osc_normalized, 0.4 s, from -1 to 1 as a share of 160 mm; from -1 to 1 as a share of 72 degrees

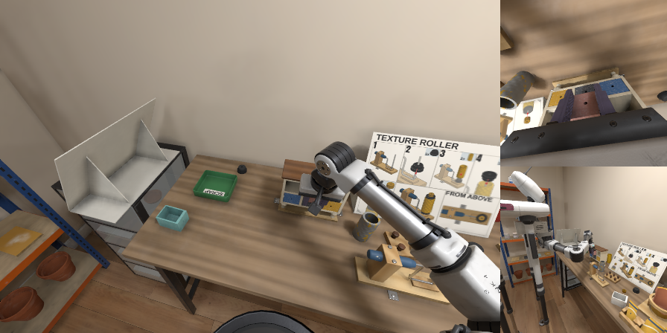R 673 -117 128, 25 -2 -97, 8 100 0, 38. Base. Camera 253 14 614, 75 12 -65, 16 -99 0

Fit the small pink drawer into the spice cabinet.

[0.121, -0.009, 0.001, 0.000, 0.000, 0.000, 0.30, 0.000, 0.000, 0.000]
